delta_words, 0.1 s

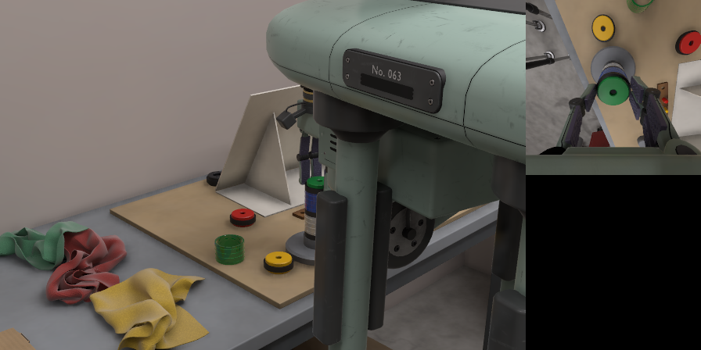R 99 451 1181, 0 100 1, -45 0 89, 54. Base. Camera 613, -1 35 94, 100 2 0

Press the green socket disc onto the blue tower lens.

R left 1 up 1 tipaway 0 open 14 B500500500
